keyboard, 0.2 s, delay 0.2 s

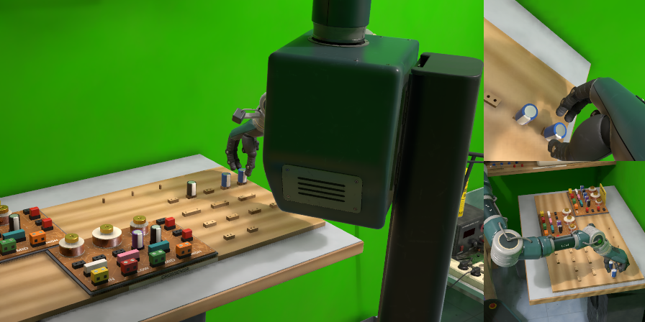R 29 650 1640, 0 100 0, -61 0 79, 32, tips 15 23 125, 23 70 125, 6 70 125, -10 41 66, -21 39 59. Base. Camera 705, 2 36 93, 100 -4 0

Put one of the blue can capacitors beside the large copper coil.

> f1
